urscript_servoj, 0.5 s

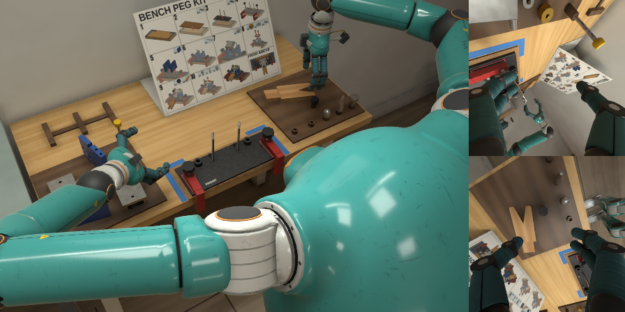R joints 77 68 -56 92 87 -92 -118, 514 -307 142, 0 -1 -100, -93 38 0, 76, tips 0 -47 146, 12 46 147, -12 46 147. L joints 68 88 -83 118 -98 -2 43, 498 201 128, 57 -67 -47, 77 24 60, 95, tips 0 57 145, 12 -55 146, -12 -55 147. Torso joints 461. Base. Camera -203 425 934, 54 -37 -75, -53 -85 3
servoj([1.3362, 1.1929, -0.9855, 1.6039, 1.5138, -1.6068, -2.0613]) # right
rq_move(101) # right
set_thumb([0.000, -0.047, 0.146]) # right
set_index([0.012, 0.046, 0.147]) # right
set_middle([-0.012, 0.046, 0.147]) # right
servoj([1.1835, 1.5281, -1.4432, 2.0599, -1.7030, -0.0433, 0.7554]) # left
rq_move(63) # left
set_thumb([0.000, 0.057, 0.145]) # left
set_index([0.012, -0.055, 0.146]) # left
set_middle([-0.012, -0.055, 0.147]) # left
set_torso([0.461])
set_base([0.000, 0.000, 0.0000])

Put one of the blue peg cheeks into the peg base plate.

servoj([1.3373, 1.1945, -0.9847, 1.6054, 1.5145, -1.6070, -2.0610]) # right
rq_move(100) # right
servoj([1.2727, 1.5166, -1.4090, 1.9891, -1.5372, 0.1936, -0.0138]) # left
set_index([0.012, -0.056, 0.146]) # left
set_middle([-0.012, -0.056, 0.146]) # left
set_base([0.000, 0.000, 0.0001])
